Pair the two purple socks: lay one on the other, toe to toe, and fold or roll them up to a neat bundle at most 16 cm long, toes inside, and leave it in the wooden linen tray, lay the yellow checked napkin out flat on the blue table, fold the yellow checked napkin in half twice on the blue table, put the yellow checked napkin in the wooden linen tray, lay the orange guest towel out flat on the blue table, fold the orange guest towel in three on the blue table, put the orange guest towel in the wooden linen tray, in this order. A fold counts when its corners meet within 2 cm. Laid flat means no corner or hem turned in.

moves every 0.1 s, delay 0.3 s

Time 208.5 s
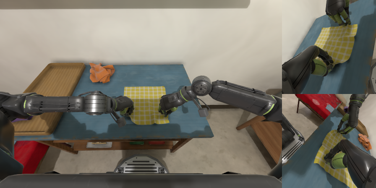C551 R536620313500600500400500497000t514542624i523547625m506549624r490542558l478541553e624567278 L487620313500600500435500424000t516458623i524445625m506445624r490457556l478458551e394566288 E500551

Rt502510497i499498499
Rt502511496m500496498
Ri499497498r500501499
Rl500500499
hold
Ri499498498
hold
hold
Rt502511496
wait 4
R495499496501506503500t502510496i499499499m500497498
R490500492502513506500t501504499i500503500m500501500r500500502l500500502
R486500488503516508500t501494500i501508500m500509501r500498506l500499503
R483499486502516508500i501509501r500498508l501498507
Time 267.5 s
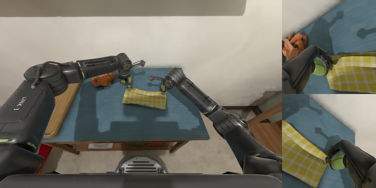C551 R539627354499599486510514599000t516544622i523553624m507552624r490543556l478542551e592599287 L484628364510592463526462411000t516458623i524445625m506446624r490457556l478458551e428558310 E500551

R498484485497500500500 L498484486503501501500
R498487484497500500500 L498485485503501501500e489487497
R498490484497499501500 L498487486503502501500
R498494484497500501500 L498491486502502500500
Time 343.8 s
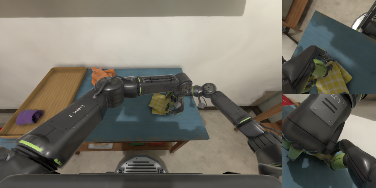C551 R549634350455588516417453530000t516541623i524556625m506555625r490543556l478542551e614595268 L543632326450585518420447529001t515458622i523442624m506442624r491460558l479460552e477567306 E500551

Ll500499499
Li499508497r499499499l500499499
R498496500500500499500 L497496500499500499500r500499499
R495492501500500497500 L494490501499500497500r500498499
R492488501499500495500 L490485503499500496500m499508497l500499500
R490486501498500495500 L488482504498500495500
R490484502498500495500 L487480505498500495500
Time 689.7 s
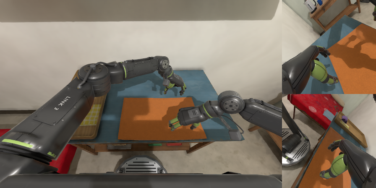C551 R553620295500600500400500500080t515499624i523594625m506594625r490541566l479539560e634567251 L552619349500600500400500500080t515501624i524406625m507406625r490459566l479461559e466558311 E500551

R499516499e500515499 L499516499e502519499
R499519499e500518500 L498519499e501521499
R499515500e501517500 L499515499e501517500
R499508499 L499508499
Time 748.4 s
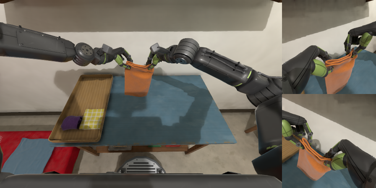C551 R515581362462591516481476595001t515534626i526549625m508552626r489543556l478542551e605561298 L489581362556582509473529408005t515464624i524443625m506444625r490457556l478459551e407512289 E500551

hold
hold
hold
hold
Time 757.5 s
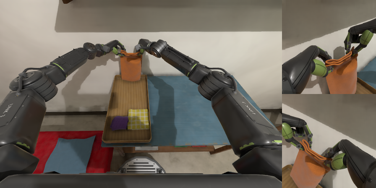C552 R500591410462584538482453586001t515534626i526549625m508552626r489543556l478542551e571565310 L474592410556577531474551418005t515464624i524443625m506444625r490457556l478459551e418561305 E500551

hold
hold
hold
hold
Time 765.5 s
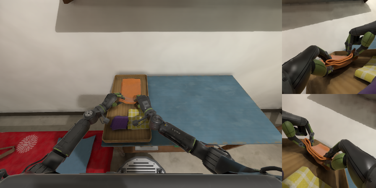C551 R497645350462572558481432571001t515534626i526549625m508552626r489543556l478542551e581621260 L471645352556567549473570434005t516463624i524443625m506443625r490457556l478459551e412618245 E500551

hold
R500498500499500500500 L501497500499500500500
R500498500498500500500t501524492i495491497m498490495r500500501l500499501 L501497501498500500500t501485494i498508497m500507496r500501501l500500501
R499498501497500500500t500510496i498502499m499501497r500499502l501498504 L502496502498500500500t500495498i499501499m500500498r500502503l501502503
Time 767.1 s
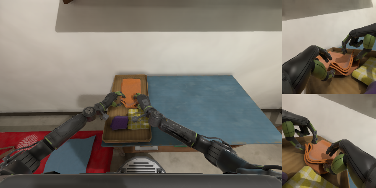C551 R496646349462581545482446582032t515523624i524570625m506571625r490540565l478539559e585617267 L472645351556574536473558423033t515477624i524429625m506429625r490460566l479461560e397603256 E500551

R502499491495499500500 L499498492495500500500
R503499491495500500500 L499498491495500500500
R502499491496500500500t500499500 L499499490495500500500t500501500i500499500m500499500
R503499492496500500500 L498499491495500500500
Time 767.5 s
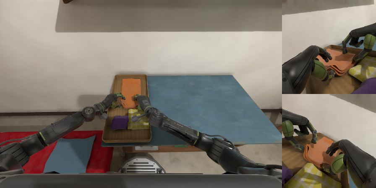C551 R497647345462585537481453587034t515522624i524572625m506572625r490540566l478539559e587615269 L471646347556577530473551418034t515478624i524429625m506428625r490460566l479461560e392596260 E500551

R503498493495500500500t500498500i500502500m500502500 L498498494496501500500t500502500i500498500m500498500
R504494497495500500500 L498493497496501501500i500499500
R504489498496500500500t501498500i500502500m500502500 L498489498495500500500t500502501i500498500m500498500
R505484499496500500500 L496484500495500500500i500499500
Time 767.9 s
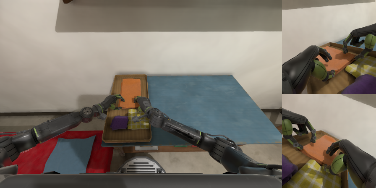C551 R498647342462587533482458589035t514522624i524572625m506572625r490540566l478539559e589614269 L470646344556579525474545415036t515478624i524428625m506428625r490460566l479461560e388590262 E500551

R506482499495500500500t500497500i500502500m500502500e509487513 L496483499496501501500t500503500i500498500m500498500
R508482501497499497500m500502500 L495482500498501505500t500502500i500498500
R509483502499497494500t500497500i500503500m500503500 L493483502501502509500t500503500i500497500m500497500
R511483505500496493500 L490483504502504511500
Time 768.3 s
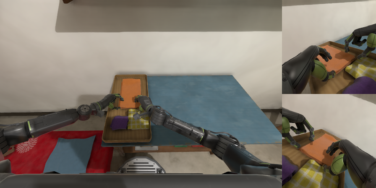C551 R499642341462589527482465592039t515520624i524574625m506574625r490540566l478539559e592610273 L469641344556581519473539412040t515481625i524426625m506425625r490460566l479461560e385578268 E500551

R513483508500497493500t500497500i500504500m500503500 L488484506502504511500t500503500i500497500m500497500e500459517
R514483510500497493500 L486484508502503511500
R516484511500497493500t500496500i500503500m500503500 L485484509502504511500t500504500i500497500m500497500
R516484511500497493500e505490508 L485485509501504511500e506461514
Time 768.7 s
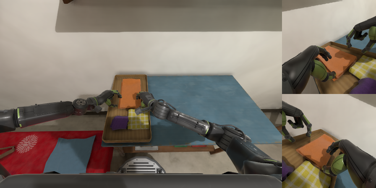C551 R504635344470592524475468591046t515516624i524578625m506578625r490540566l478539559e595604279 L464634345545588518464536414046t515484624i524422625m506422625r490460566l479461560e383562275 E500551

R516485511500497493500t500496500i500503500m500503500e509481514 L485484509502503511500t500503500i500496500m500497500
R514486511500496493500 L486485508502503512500
R514486511500497492500t500497500i500504500m500504500 L488488507502504512500t501503500i500497500m500497500
R511489508500497493500 L490489507502504511500i500498500
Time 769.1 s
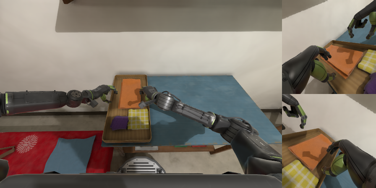C551 R510629348478595522468471590052t515513624i524580625m506580625r490540566l478539559e599597284 L457629349533593518455532417053t514487624i524420625m506419625r490460566l479461560e385546279 E500551

R509491506500497493500m500502500 L492493505502503510500m500498500
R505494503 L496496502501502506500t500501500
R502497500
hold
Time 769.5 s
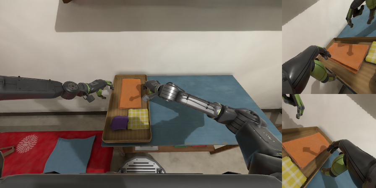C551 R516624353489597522460476588059t515510624i524584625m506584625r490540566l478539559e601589288 L451624353517596520446526420059t515490624i524416625m506416625r490460566l479461560e389534283 E500551

hold
hold
hold
R500500499 L501498499
hold
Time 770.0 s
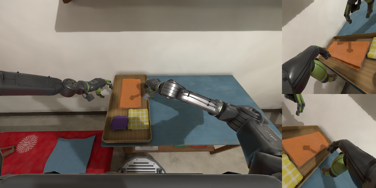C551 R516623353490597522459476588060t515510624i524585625m506584625r490540566l478539559e601589289 L450624353515597520444525421060t515491625i524416625m506416625r490460566l479461560e390534283 E500551

hold
R501499499
hold
R501499500501500500500i500499500m500499500 L501499500501500500500
R502502505503499501500 L500501504503500498500
R503505511506497503500t500502500 L499503510505500496500t500499500i500501500m500501500
R504506517507497504500t500501500 L497506515507501495500
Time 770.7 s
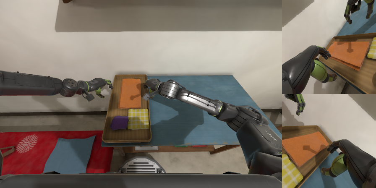C551 R516624354489597523459475588059t515510624i524584625m506584625r490540566l478539559e601589289 L451624353516596521444526421060t515491625i524416625m506416625r490460566l479461560e390534283 E500551

R503507519507497505500t500502500i500499500 L497508518508501495500
R503508520507497504500t500501500m500499500 L496508519507501495500t500495500i500503500m500502500r500500499l500500499
R503508520506497503500 L496507519507501495500t500499500i500501500m500501500r500499500l500499500
R503508519506498504500i500499500m500499500 L496507519506500496500t500495500i500503500m500503500r500500499l500500499
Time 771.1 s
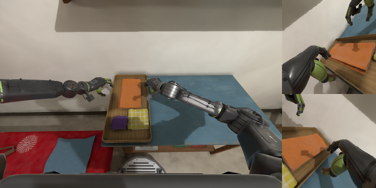C551 R517626361483594530457466584058t515511624i524584625m506584625r490540566l478539559e602591287 L450626359522593529446536424058t515490625i524417625m506417625r490460566l479461560e385548280 E500551

R504508519506498504500m500499500 L495507519506500496500t500501500i500500501m500501500r500500501l500500501
R504507519505498503500t500501500i500498500m500499500 L497506519506500496500t499500500i500501500
R504507522506497503500t500504500i500498500m500498500 L496508521506500496500t500501500e516551492
R504509525507497504500t500501500m500499500 L497509524507501495500m500501500
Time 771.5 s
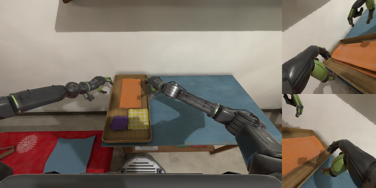C551 R518631371477590538456456578056t515511624i524582625m506582625r490540566l478539559e600593286 L448630370529588537448547429053t515487625i524419626m506419625r490460566l479461560e385567276 E500551

R504510526507497504500t500501500m500499500 L494512525507500494500
R503509525507497505500i500499500m500499500 L494510525508500494500t500499500i500501500
R504507523508497505500 L495508523508500494500l500500499
R504507520508497504500t500501500i500499500m500499500 L496507521508500494500m500501500
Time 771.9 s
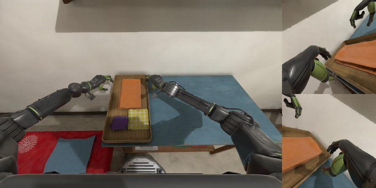C551 R519635381471585544455448572052t515513624i524581625m506581625r490540566l478539559e596594288 L446635379534583544450555434053t515487625i524420625m506419625r490460566l479461560e395589274 E500551

R503507516507498504500t500504500i500498500m500498500 L497506517508500495500t500496500i500502500m500502500r500500499
R503506514507498504500t500501500i500499500m500499500 L498505514508500495500t500499500i500501500m500501500r500500499
R502504508505498503500 L500502508506500496500r500499500
L501500502i500499500r500500501
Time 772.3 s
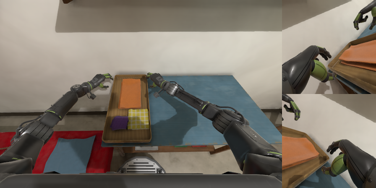C552 R520638391463577552456436563049t515515624i524579625m506579625r490540566l478539559e589596290 L444639389542573553455568442049t515485625i524421625m506421625r490460566l478461559e408599279 E500551

hold
hold
hold
hold
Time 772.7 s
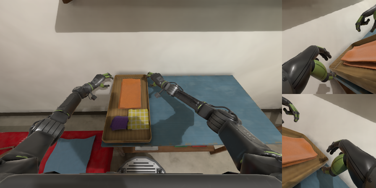C551 R520639393461575554456433560049t515515624i524579625m506579625r490540566l478539559e587597291 L444640391544570556457571444049t515485625i524421625m506421625r490460567l478461559e414601281 E500551

hold
L500499500
hold
hold
hold
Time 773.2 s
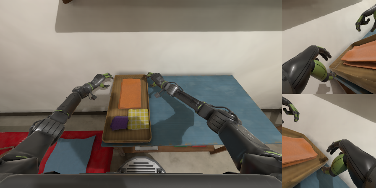C551 R520639393461575554456433561049t515515624i524579625m506579625r490540566l478539559e587597291 L444640391544570556457571444050t515485625i524421625m506421625r490460567l478461559e414600282 E500551

R495496497496503497500t500496500i500504500m500504500
R489493495491506495500t500494500i500506500m500506500
R484489493489507494500t500493500i500507500m500507500
R483489491489507493500
R480489491489506493500t500493500i500506500m500506500e493486514
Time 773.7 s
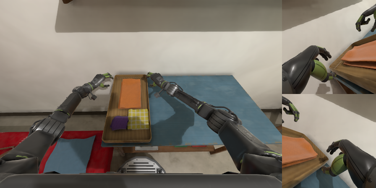C552 R518638392464578552457437565053t515513624i524581625m506581625r490540566l478539559e587596291 L443640391544570556457571444050t515485625i524421625m506421625r490460567l478461559e414600282 E500551

R479490491489506494500t500495500m500504500
R480491491489507494500t500493500i500507500m500507500
R480494490489507494500i500504500 L501498499
R479496490490507495500t500494500i500506500m500506500
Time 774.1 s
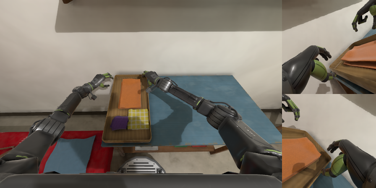C551 R510634388478589539459455579070t515504624i524590625m506589625r490540566l478539559e584591296 L443640391544570556457571444050t515485625i524421625m506421625r490460567l478461559e414600282 E500551

R478500490490506496500t500495500i500505500m500505500e475492511
R477502491491506497500t500495500i500505500m500505500
R476504490491506497500t500495500i500504500m500505500
R475505490491507497500i500503500
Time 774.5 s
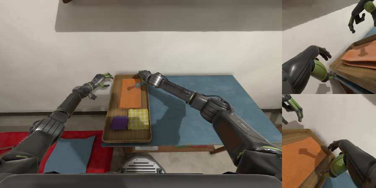C551 R502633384488595528464469588082t515498624i524596625m506596625r490540566l478539559e575588301 L444640391544570556457571444050t515485625i524421625m506421625r490460567l478461559e414600282 E500551

R475504491492507497500t500496500i500504500m500505500
R477505491492506498500m500503500
R480505492491506498500t501496499i500504499m500505500
R483504493491506497500m500503500e468486505
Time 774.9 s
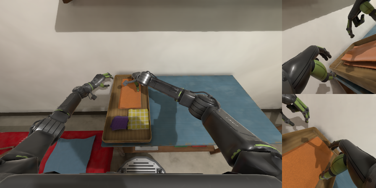C552 R492636380494599516472484595094t515492624i524601625m506601626r490540566l478539559e562587303 L444640391544570556457571444050t515485625i524421625m506421625r490460567l478461559e414600282 E500551

R486502494492506497500t500498499
R493500497495504498500e482489503
hold
R502499499
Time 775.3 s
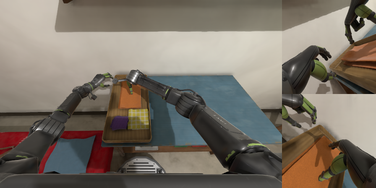C552 R483639376500600501481499598096t515488623i524605624m506606626r490540566l478539559e549583305 L444640391544570556457571444050t515485625i524421625m506421625r490460567l478461559e414600282 E500551

hold
hold
hold
hold
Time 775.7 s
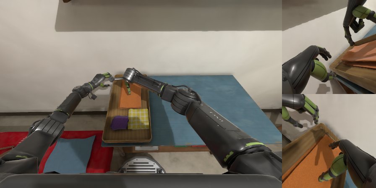C552 R482638376500600500483501598096t515488623i524606624m506606626r490540566l478539559e548581305 L444639391544570556457571444050t515485625i524421625m506421625r490460567l478461559e414600281 E500551

Rt500498500i499503499m500501499
Rt500492497i499510495m499506497r500500506l501499503
Rt499485492i498516490m499511493r498515535l501500519
Rt501480487i498520485m498519487r497554548l496527543
Rt500484488i498515488m498518486r496584531l489568535
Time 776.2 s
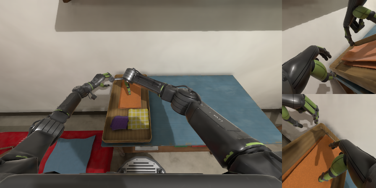C552 R482638376500600500483500598096t515485622i523609623m506608624r490540567l479539560e548581305 L444639391544570556457571444050t515485625i524421625m506421625r490460567l478461559e414600281 E500551

Ri499509491r500570506l490580507
Rt500496495l493556485
Rm500502498r501515492l500522485
Ri500501499l501509491
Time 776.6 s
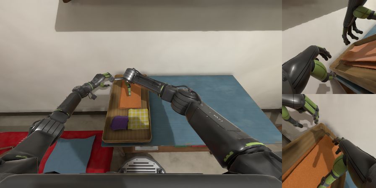C552 R482638376500600500483501598096t515465609i521628609m504628610r486615612l470599603e548581305 L444639391544570556457571444050t515485625i524421625m506421625r490460567l478461559e414600281 E500551

R501501498l501505494
R501505498r500502499e497498499
R501509498
R501510499e495498499
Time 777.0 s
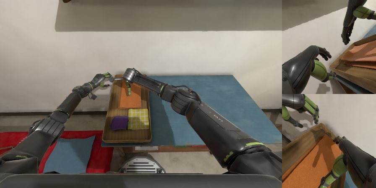C552 R482639376500600500483500598096t515463606i521630607m504630608r487630605l469623586e548581305 L444639391544570556457571444050t515485625i524421625m506421625r490460567l478461559e414600281 E500551

R500513499
R501513500501500501500e494498500
R501515498
R502514499
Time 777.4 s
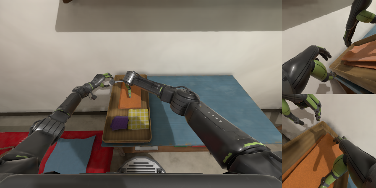C552 R482645376500600500482500598096t515463606i521630607m504630608r487631604l469624585e546582305 L444640391544570556457571444050t515485625i524421625m506421625r490460567l478461559e414600282 E500551

R501515498
R501514499
R501514498
R501512498
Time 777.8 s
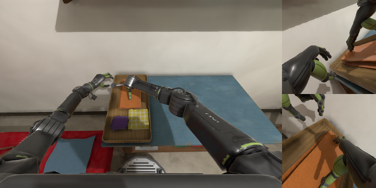C552 R482651376500600500482500598096t515463606i521630607m504630608r487631604l469624585e544583304 L444640391544570556457571444050t515485625i524421625m506421625r490460567l478461559e414600282 E500551

R501510498
R501508499
R501505499
hold
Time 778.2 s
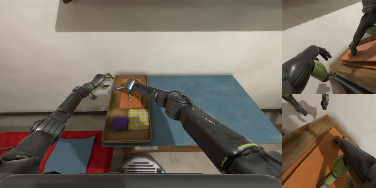C551 R482658376500600500482500598096t515463606i521630607m504631607r487631604l469624585e541585302 L444640391544570556457571444050t515485625i524421625m506421625r490460567l478461559e414600282 E500551

Rt500501500m500500501
Rt500501501i500500501
hold
hold
R502501497t500503503i500497502m501497503r500497502l500500501
